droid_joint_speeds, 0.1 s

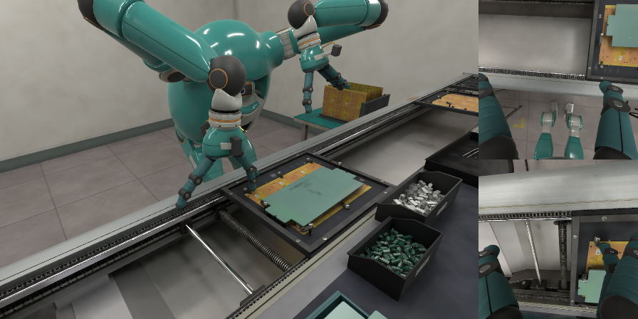R joints -18 136 35 97 -65 66 121, 507 -377 156, 0 -10 -99, 0 99 -10, 126, tips 0 -96 132, 12 104 128, -12 74 146. L joints 136 47 -75 118 -91 98 11, 457 21 264, 37 9 -92, 3 -100 -8, 126, tips 0 75 145, 12 -103 129, -12 -103 129. Torso joints 300. Camera 912 -644 484, -70 54 -46, 63 78 -3

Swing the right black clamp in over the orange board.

[-0.01, 0.00, 0.00, -0.02, 0.01, 0.00, -0.02, 0.00, 0.000, 0.000, 0.000, 0.000, 0.000, 0.000, 0.000, 0.000, 0.000, 0.00, 0.00, 0.00, 0.00, 0.00, 0.00, 0.00, 0.00, 0.000, 0.000, 0.000, 0.000, 0.000, 0.000, 0.000, 0.000, 0.000, 0.000]
